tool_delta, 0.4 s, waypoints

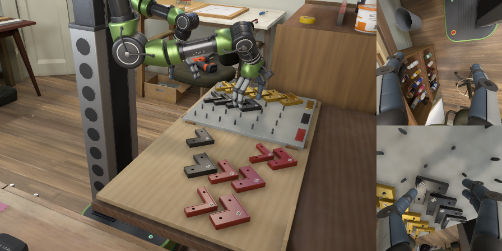R 226 459 1045, 0 100 0, -76 0 -65, 89, tips 0 -53 146, 12 52 147, -12 54 146. L -4 502 1381, 19 96 -19, -76 27 59, 126, tips 0 75 145, 12 -74 147, -12 -74 147. Base. Camera 1420, 2 48 88, 100 -3 0

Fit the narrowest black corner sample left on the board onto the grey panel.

R530669491500500500501t500499500i500502500m500499500 L501500500500500500500 B500500500
